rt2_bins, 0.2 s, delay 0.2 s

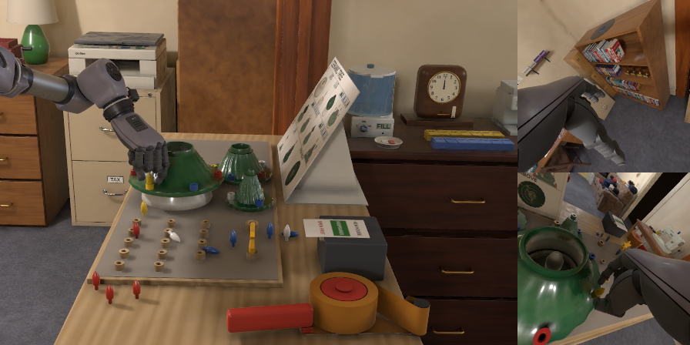R 170 -421 952, 2 0 -100, -3 -100 0, 13, tips 15 26 124, 22 66 126, 5 43 73, -11 41 64, -27 38 58. L 488 386 1467, 0 0 -100, -100 0 0, 96, tips 15 12 123, 26 -105 124, 5 -106 125, -16 -106 122, -40 -102 103. Base. Camera -838 -1246 1439, 82 46 -34, 50 -87 3

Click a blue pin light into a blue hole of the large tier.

0 130 114 151 128 128 130 219 128 128 128 128 128 128 128 128 128 128 128 128 128 128 128 128 128 128 128 128 128 0 128 128 128 128 128 128 128 128 128 128 128 128 128 128 128 128 128 128
